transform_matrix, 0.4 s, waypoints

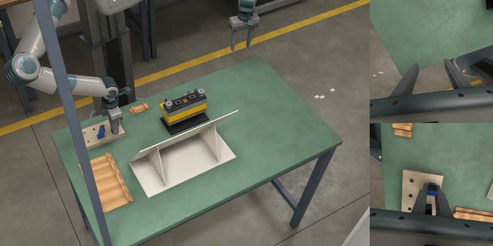R 414 -314 35, 0 -1 -100, 98 -21 0, 19. L 490 373 187, 0 0 -100, -41 -91 0, 68. Base. Camera 1497 -880 1506, -48 43 -77, 65 76 2
right matrix: 0.211 0.977 -0.004 0.414 0.977 -0.211 -0.006 -0.314 -0.006 -0.003 -1.000 0.035; gripper: 0.019
left matrix: 0.914 -0.407 -0.001 0.490 -0.407 -0.914 -0.003 0.373 0.000 0.003 -1.000 0.187; gripper: 0.068
base: 0.000 0.000 0.000

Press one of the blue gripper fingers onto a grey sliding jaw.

right matrix: 0.211 0.977 -0.004 0.413 0.977 -0.211 -0.006 -0.314 -0.007 -0.003 -1.000 0.052; gripper: 0.000
left matrix: 0.914 -0.407 -0.001 0.490 -0.407 -0.914 -0.004 0.373 0.001 0.004 -1.000 0.187
